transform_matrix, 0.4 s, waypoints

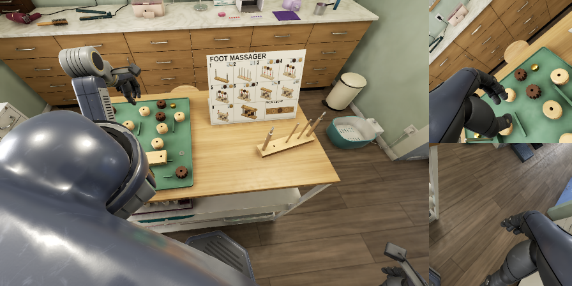R 276 -328 939, -17 12 -98, 80 -56 -21, 96, tips 15 -12 123, 21 106 124, 4 106 125, -13 107 122, -28 104 102. L 344 567 1060, 0 -1 -100, -82 -58 0, 23, tips 15 -28 124, 24 -66 125, 6 -66 125, -9 -40 66, -21 -39 60. Base. Head 33 56. Camera 91 41 1497, 47 31 -83, 55 -83 0
right matrix: 0.577 0.799 -0.170 0.276 0.817 -0.565 0.120 -0.328 0.000 -0.209 -0.978 0.939; gripper: 0.096; thumb: 0.015 -0.012 0.123; index: 0.021 0.106 0.124; middle: 0.004 0.106 0.125; ring: -0.013 0.107 0.122; little: -0.028 0.104 0.102
left matrix: 0.579 -0.815 0.003 0.344 -0.815 -0.579 -0.006 0.567 0.007 0.002 -1.000 1.060; gripper: 0.023; thumb: 0.015 -0.028 0.124; index: 0.024 -0.066 0.125; middle: 0.006 -0.066 0.125; ring: -0.009 -0.040 0.066; little: -0.021 -0.039 0.060
base: 0.000 0.000 0.000
head: 0.584 0.970

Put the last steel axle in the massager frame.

right matrix: 0.577 0.799 -0.170 0.276 0.817 -0.564 0.121 -0.328 0.001 -0.209 -0.978 0.939
left matrix: 0.643 -0.766 0.004 0.256 -0.766 -0.643 0.002 0.701 0.001 -0.004 -1.000 1.032; thumb: 0.015 -0.027 0.124; middle: 0.006 -0.065 0.125; ring: -0.010 -0.040 0.066; little: -0.021 -0.039 0.059
head: 0.583 0.969
